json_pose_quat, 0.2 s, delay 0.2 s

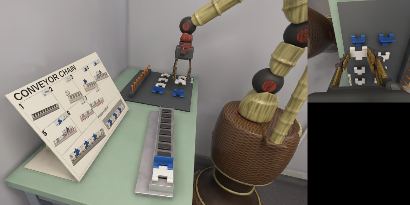R 442 -33 98, -1 -1 -100, 99 10 -2, 57. Camera 310 915 485, 24 -83 -51, -95 -32 6
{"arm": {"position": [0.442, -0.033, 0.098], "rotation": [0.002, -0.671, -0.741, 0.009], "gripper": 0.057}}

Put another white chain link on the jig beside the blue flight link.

{"arm": {"position": [0.429, 0.085, 0.102], "rotation": [0.016, -0.659, -0.752, 0.023], "gripper": 0.044}}
